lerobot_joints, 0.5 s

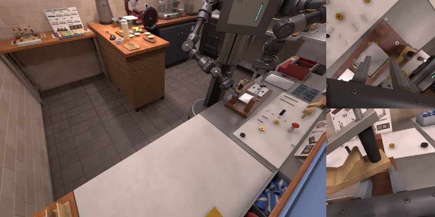R joints 40 16 -78 80 -7 -8 44, 549 99 977, 42 83 -37, 89 -45 0, 32. L joints 102 22 -120 112 -63 -11 1, 514 181 1093, 21 3 -98, 7 -100 -1, 40. Torso joints 936. Base. Camera 1437 -86 1580, -65 -27 -71, -39 92 0
{"right_j1.pos": 40.2, "right_j2.pos": 15.8, "right_j3.pos": -77.6, "right_j4.pos": 80.2, "right_j5.pos": -7.0, "right_j6.pos": -8.1, "right_j7.pos": 43.7, "right_grip.pos": 29, "left_j1.pos": 102.2, "left_j2.pos": 22.1, "left_j3.pos": -120.4, "left_j4.pos": 112.3, "left_j5.pos": -63.0, "left_j6.pos": -11.1, "left_j7.pos": 1.2, "left_grip.pos": 37, "t1.pos": 936.0, "forward.pos": 0.0, "left.pos": 0.0, "turn_left.pos": 0.0}

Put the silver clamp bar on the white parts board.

{"right_j1.pos": 40.3, "right_j2.pos": 15.8, "right_j3.pos": -77.5, "right_j4.pos": 80.5, "right_j5.pos": -7.2, "right_j6.pos": -8.3, "right_j7.pos": 44.0, "right_grip.pos": 20, "left_j1.pos": 102.3, "left_j2.pos": 16.7, "left_j3.pos": -119.8, "left_j4.pos": 118.0, "left_j5.pos": -59.5, "left_j6.pos": -16.8, "left_j7.pos": -11.0, "left_grip.pos": 37, "t1.pos": 935.0, "forward.pos": 0.0, "left.pos": 0.0, "turn_left.pos": 0.0}
